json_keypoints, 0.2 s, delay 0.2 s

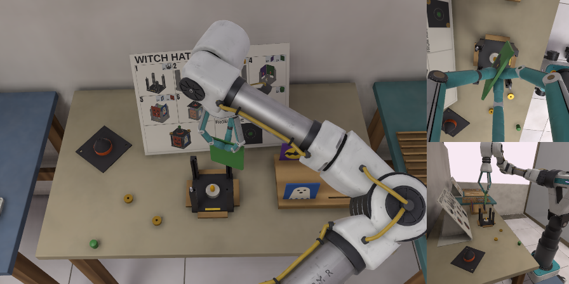R 529 -259 250, -1 0 -100, -93 37 1, 0, tips 0 -8 198, 4 3 198, -4 3 198. Base. Camera 9 -271 1048, 55 4 -83, 1 -100 -4
{"arm": {"points": [529.8, -258.6, 369.6, 538.0, -262.5, 249.5, 519.4, -255.0, 249.7], "thumb": [0.0, -7.9, 198.4], "index": [4.2, 3.2, 197.7], "middle": [-3.8, 3.2, 198.4]}, "base": [0.0, 0.0, 0.000]}

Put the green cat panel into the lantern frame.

{"arm": {"points": [570.8, -216.3, 347.3, 591.7, -216.3, 227.3, 550.2, -216.6, 227.3], "thumb": [0.0, 12.1, 190.0], "index": [-13.8, -12.8, 187.7], "middle": [15.2, -13.8, 186.4]}, "base": [0.1, -0.1, 0.000]}
